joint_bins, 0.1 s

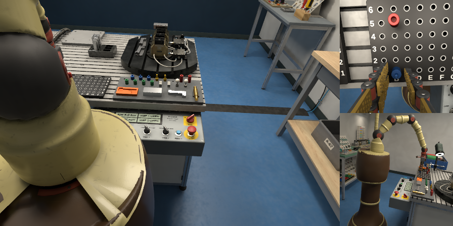R joints -16 37 32 80 0 31 29, 626 172 955, 1 0 -100, -23 -97 0, 30. Torso joints 410. Base. Camera -250 -154 1505, 72 -18 -67, -21 -98 4

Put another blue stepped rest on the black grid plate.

132 125 128 130 128 129 124 59 128 128 128 128
